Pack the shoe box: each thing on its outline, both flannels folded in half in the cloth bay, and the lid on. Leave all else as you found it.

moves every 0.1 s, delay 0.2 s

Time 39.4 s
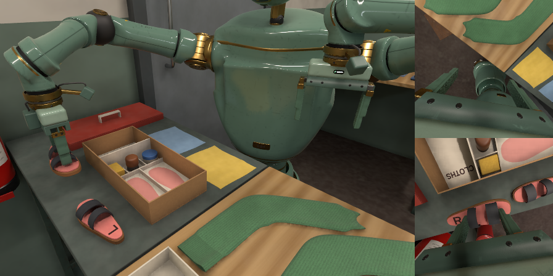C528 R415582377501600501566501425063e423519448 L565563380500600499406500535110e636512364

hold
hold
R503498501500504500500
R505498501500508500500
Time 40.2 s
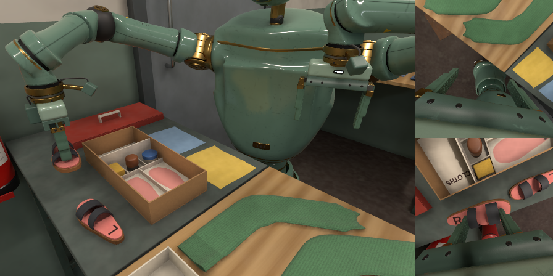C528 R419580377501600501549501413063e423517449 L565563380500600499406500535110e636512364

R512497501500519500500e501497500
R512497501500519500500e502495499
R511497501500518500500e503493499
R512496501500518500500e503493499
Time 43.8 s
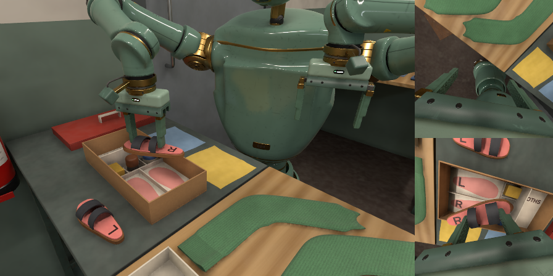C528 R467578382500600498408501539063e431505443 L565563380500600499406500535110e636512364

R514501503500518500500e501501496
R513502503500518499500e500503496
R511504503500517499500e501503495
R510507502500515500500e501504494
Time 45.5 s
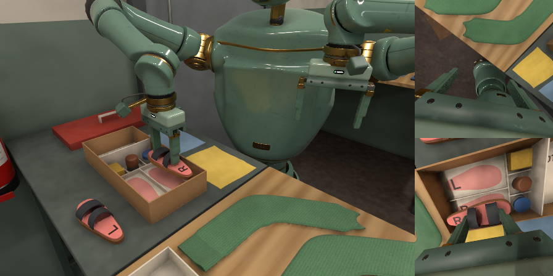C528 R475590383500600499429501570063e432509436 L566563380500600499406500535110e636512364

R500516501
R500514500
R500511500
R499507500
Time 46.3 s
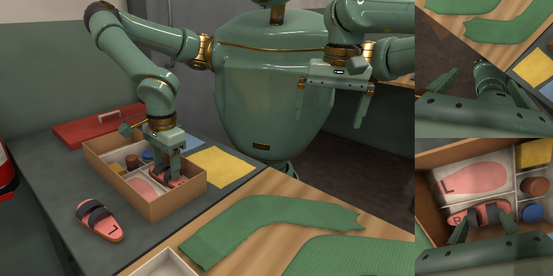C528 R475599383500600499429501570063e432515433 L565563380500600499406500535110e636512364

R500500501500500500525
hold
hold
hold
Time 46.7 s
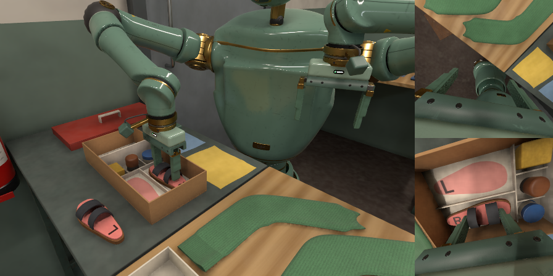C528 R475599383500600499429501570088e432515433 L566563380500600499406500535110e636512364

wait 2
R501494500
R501488500
R500479500e499492507
R499470500
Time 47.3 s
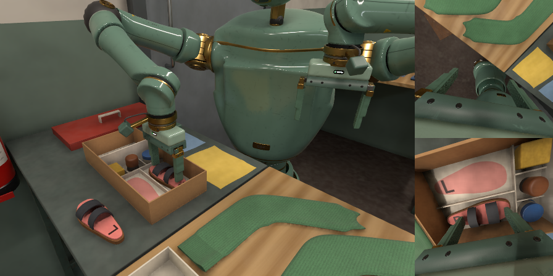C528 R475596383500600499429501570088e432513434 L566563380500600499406500535110e636512364

R496463497
R492462492e503484509
R483471482498499502500e498499504
R475484473496498504500e496508499
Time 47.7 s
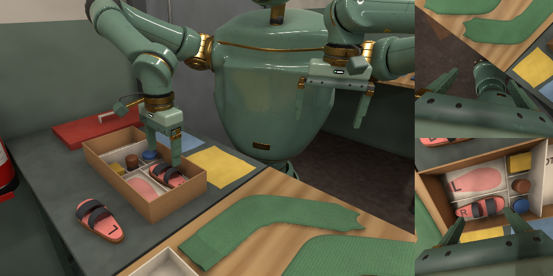C528 R472581380500600498429501570088e432507438 L566563380500600499406500535110e636512364

R470495469495498505500e499511492
R468499467495498505500e501510490
R468501467495498505500e502508490
R469501466495498505500e503511487
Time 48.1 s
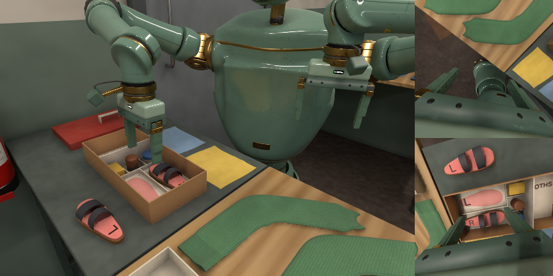C528 R460579367494599492426501568088e432511436 L566563380500600499406500535110e636512364

R470502467495498505500
R470507468495498505500
R473517472495498504500
R480528479497499503500
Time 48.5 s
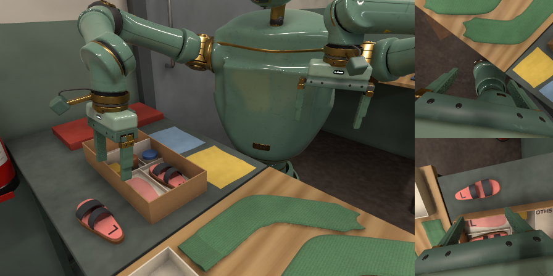C528 R449580355488598486425501566088e433515430 L565563379500600499406500535110e636512364

R488533487
R494532492
R497527496
R498521499
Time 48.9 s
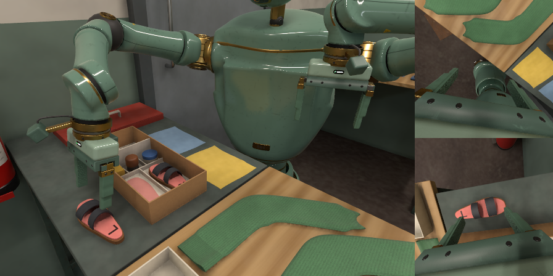C528 R442594348486598484424500565088e434523425 L565563380500600499406500535110e636512364

R499514500
R500508501
R501503501
hold
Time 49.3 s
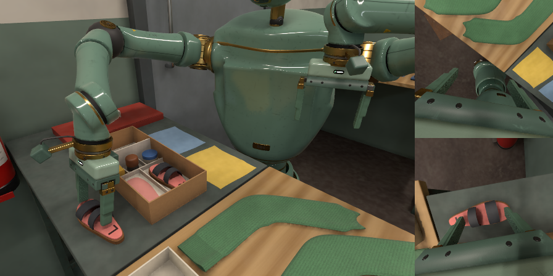C528 R442599348486598483424500565088e434526424 L565563380500600499406500535110e636512364

hold
hold
R500500500499500500469
hold
hold
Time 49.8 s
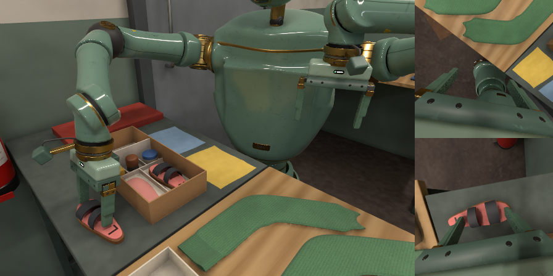C528 R442600348486598483424501565083e434526424 L566563380500600499406500535110e636512364

hold
hold
R500499501500500500493
R500499501500500500504
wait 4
R501495500
R501490501
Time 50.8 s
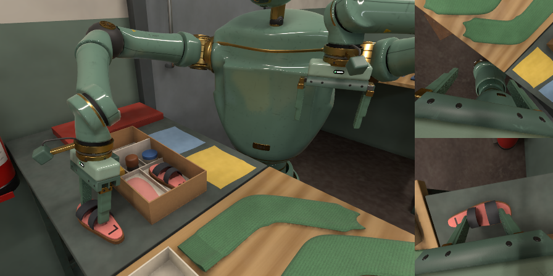C528 R442600348486597483424501565063e434526424 L565563380500600499406500535110e636512364

R502480501
R502472502500501500500
R503466504500502500500
R505463508500502500500
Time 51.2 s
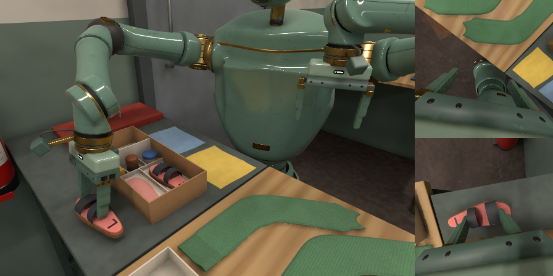C528 R443591348486597483425501566063e434522426 L565563380500600499406500535110e636512364

R511467515500502500500e498482512
R518475522501502500500
R524486528501502500500
R526494531501502500500
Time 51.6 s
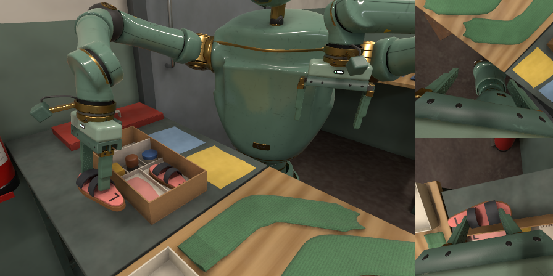C528 R448579355485597483427501568063e434514431 L565563380500600499406500535110e636512364

R526497531e495491515
R525500531500502499500e497492512
R520507524e497497508
R513513515
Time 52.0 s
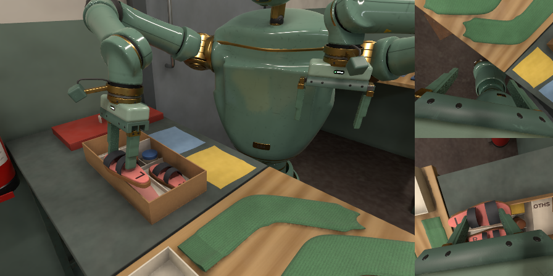C528 R457578366485597483428501570063e432508437 L565563380500600499406500535110e636512364

R506514507
R502509502
R501504501
hold
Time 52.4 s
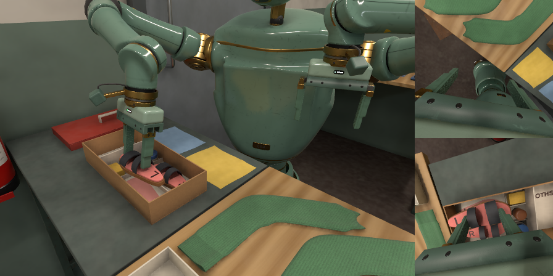C528 R461583370485598484429501570063e431509438 L565563380500600499406500535110e636512364

hold
hold
R500502500
R500505500
R501510500
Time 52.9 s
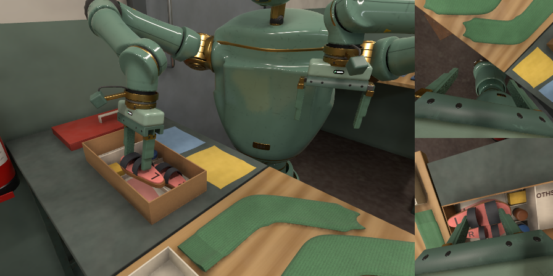C528 R461584370485598484429501570063e431510437 L566563380500600499406500535110e636512364

R501514500500501500500
R501517500
R501517500
R501517501e499511494
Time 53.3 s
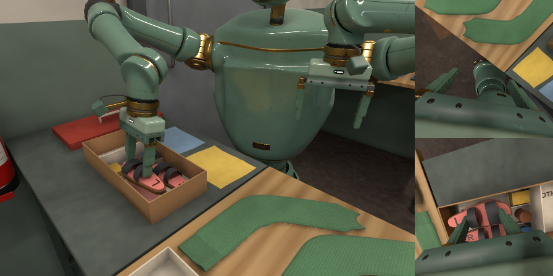C528 R461590370485598484429501571063e431512435 L565563380500600499406500535110e636512364

R501517501e499511494
R501515501e499508495
R501511501e499506498
R501507501500501500500e499506498
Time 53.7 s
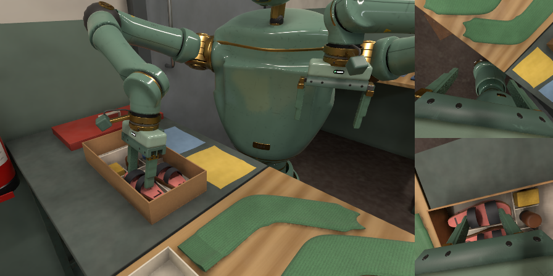C528 R461597370485598484429501571063e431516433 L565563380500600499406500535110e636512364

R500503500e499504499
R500501501e500500500
R500500501
hold
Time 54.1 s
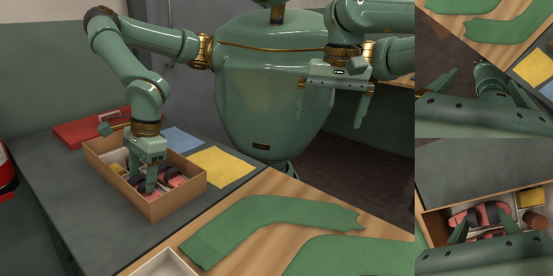C528 R461599370485598484430501571063e431517433 L565563380500600499406500535110e636512364

hold
R500499500500500500525
hold
hold
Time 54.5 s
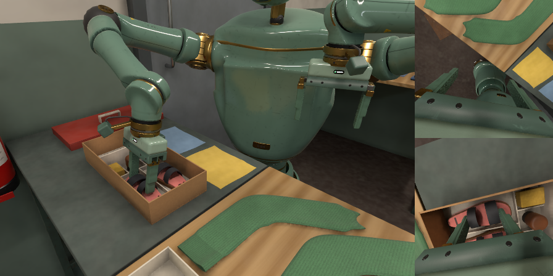C528 R461599370485598484430501571065e431517433 L565563380500600499406500535110e636512364

hold
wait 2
R501495501
R501489501501500499500
R501478501502500498500
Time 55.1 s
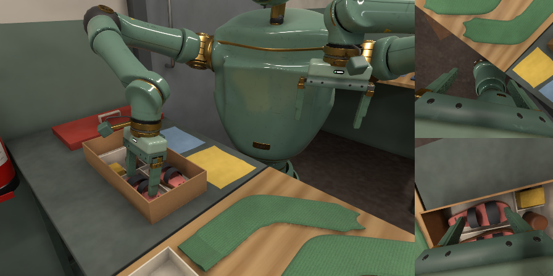C528 R462598370485598484430501571088e431517433 L565563380500600499406500535110e636512364

R501468502503500497500
R502461509503500496500e499484514
R504460517504501496500e497485518
R505470530505501496500
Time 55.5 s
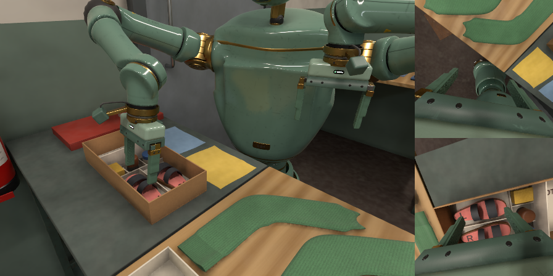C528 R462584372490599488430501571088e431511437 L566563380500600499406500535110e636512364

R507482539505500495500
R507491544505500495500
R507495545504501496500e490500529
R508497540504501497500e491501526
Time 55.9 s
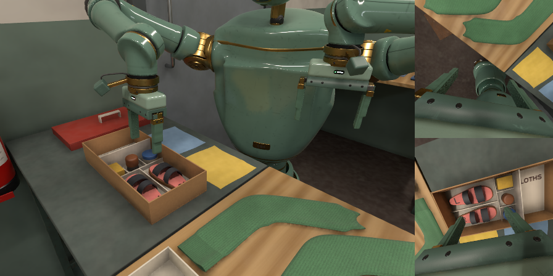C528 R465577388496600494430501572088e428507448 L565563380500600499406500535110e636512364

R507497532503500497500e494502520
R505498522503500498500e496502513
R503499514
R502500507
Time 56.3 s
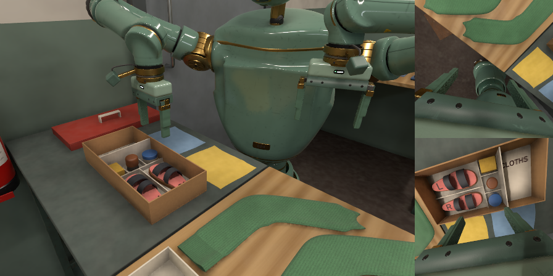C528 R467576400499600498431501572088e425507457 L566563380500600499406500535110e636512364

hold
hold
hold
hold
hold
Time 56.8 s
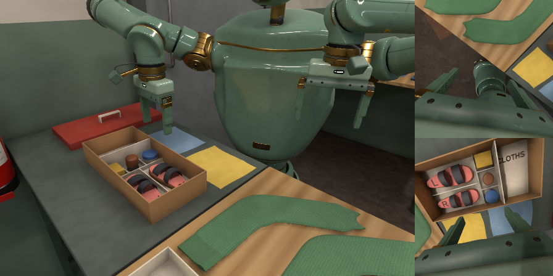C528 R467576401499600498431501572088e424507458 L565563380500600499406500535110e636512364

B499503500
B496510500
B492521500
B489533500
B486541500
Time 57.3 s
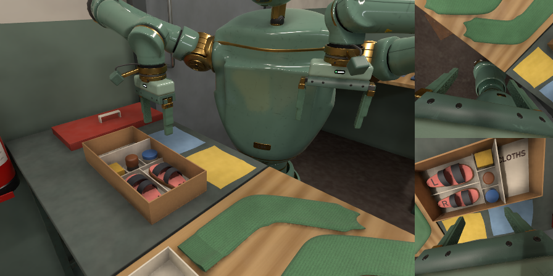C528 R470576401500600498431501572088e429507458 L568563380500600499406500535110e641512364

B484546500
B483548500
B484546500
B486541500
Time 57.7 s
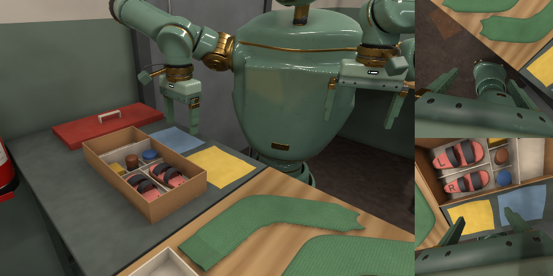C528 R489576400499600498431501572088e449507457 L587563379500600499406500535110e660512363

B488534500
B492524500
B496512500
hold
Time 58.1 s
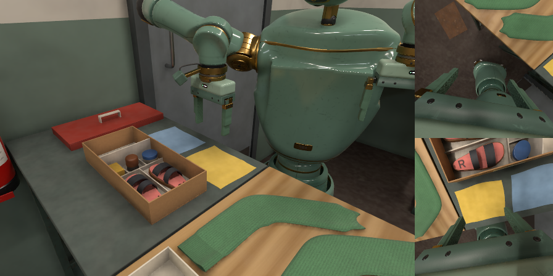C528 R506576400499600498431501572088e464507457 L604563379500600499406500535110e676512363

hold
hold
hold
hold
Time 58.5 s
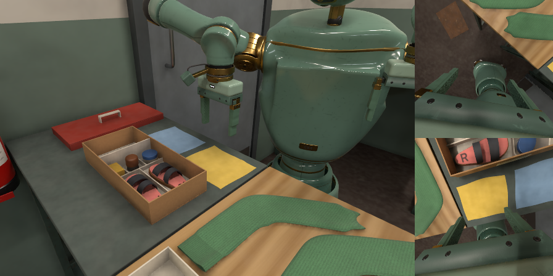C528 R507576400499600498431501572088e465507457 L606563379500600499406500535110e677512363

hold
hold
hold
R500503500500500500460
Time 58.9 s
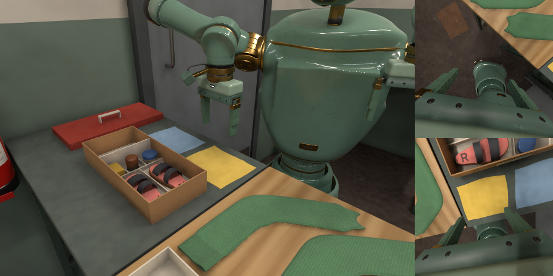C528 R508576400499600498431501572088e465507457 L606563379500600499406500535110e676512363

R500508500500500500460
R500515501500500500460
R499522501500500500488
R499528501
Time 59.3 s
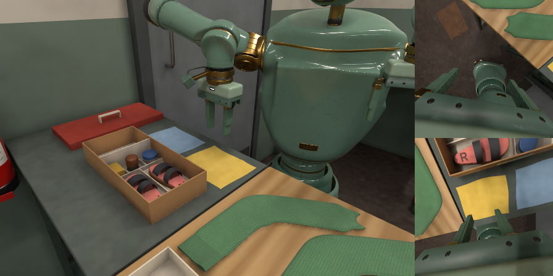C528 R508581400499600498431501572036e464509456 L606563379500600499406500535110e676512363

R499531501e494518493
R499530500
R499529500
R500525500
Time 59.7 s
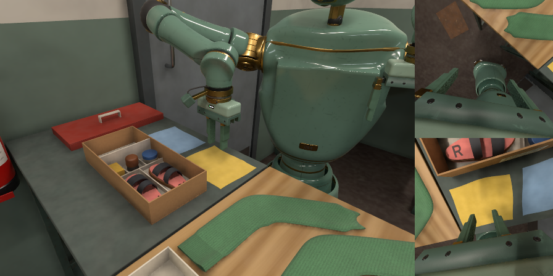C528 R507594400499600499431500572036e462515453 L606563379500600499406500535110e676512363

R500521500
R499517500
R499513501500501499500
R500508501
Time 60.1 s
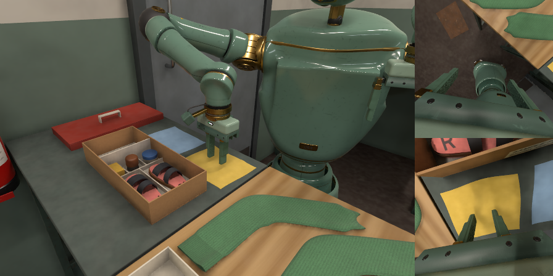C528 R507602399499600499431501572036e462519449 L606563379500600499406500535110e676512363

R500505501
hold
hold
hold
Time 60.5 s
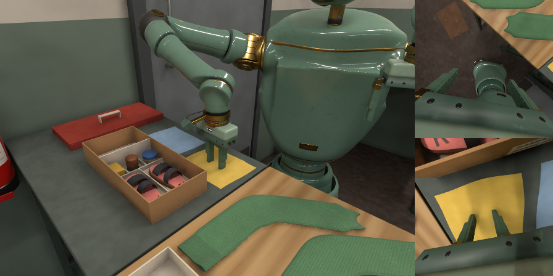C528 R507604400500600499432501573036e462520449 L606563379500600499406500535110e676512363

R500501501500500500495
hold
hold
hold
R500501501500500500495
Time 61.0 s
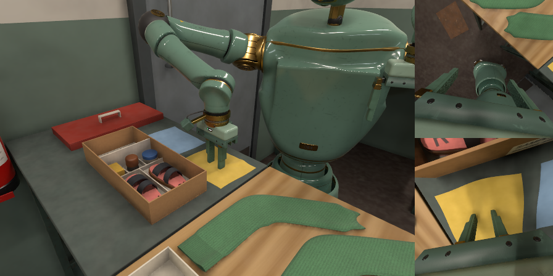C528 R506604400500600499432501573032e462520449 L606563379500600499406500535110e676512363

hold
hold
R500501500500500500495
Re499504499
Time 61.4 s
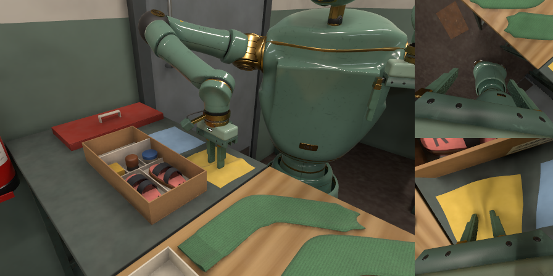C528 R506604400500600499431501573022e462520449 L606563379500600499406500535110e676512363

R500501500500500500495
hold
hold
R500501501500500500495
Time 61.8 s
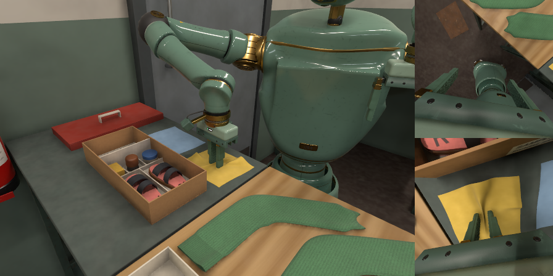C528 R507604400500600499431501573018e461521449 L606563379500600499406500535110e676512363

hold
hold
hold
R500501501500500500496
hold
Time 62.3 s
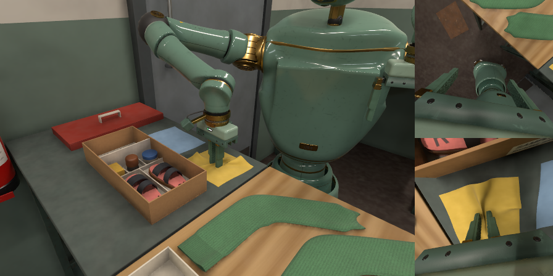C528 R506604400500600499431501573010e461521449 L606563379500600499406500535110e676512363

hold
hold
R500501500500500500497
hold
R500501500500500500504
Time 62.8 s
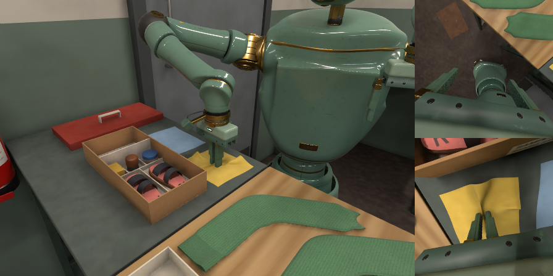C528 R506604400500600498431501573004e461521449 L606563379500600499406500535110e676512363

hold
R500501501500500500495
hold
hold
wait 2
